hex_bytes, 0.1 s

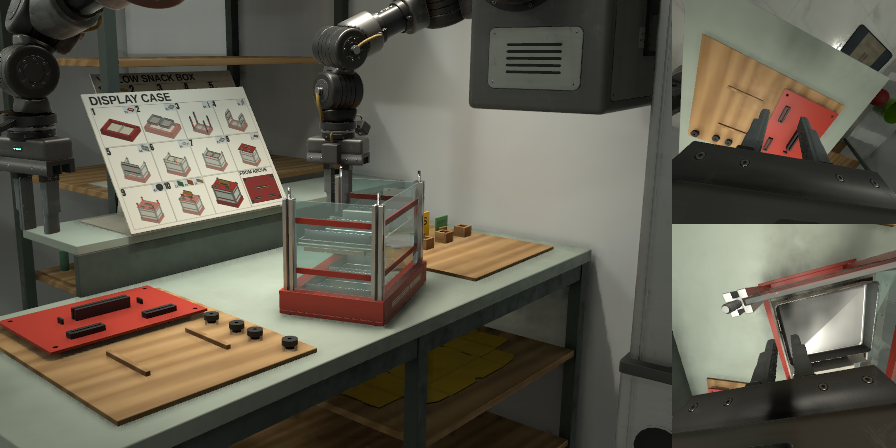R 4 285 1470, 0 100 0, 93 0 -36, 20. L -416 239 1071, 0 100 0, -85 0 53, 40. Base. Camera 454, 0 22 98, 100 0 0

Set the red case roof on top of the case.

803811748800800800D0D800800800800800800A27800800800
